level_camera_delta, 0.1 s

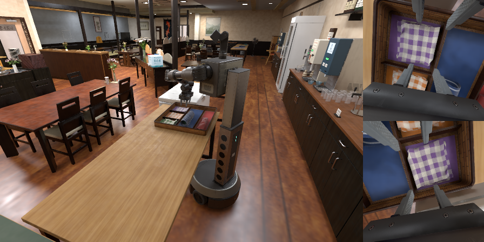R 66 741 1970, -14 99 -8, -93 -10 35, 51. L 29 740 1864, -5 99 15, 93 10 -35, 49. Base. Camera 841, 0 45 89, 100 0 0

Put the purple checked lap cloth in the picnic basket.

R505467497500500500514 L497466488501500500516 B500500500
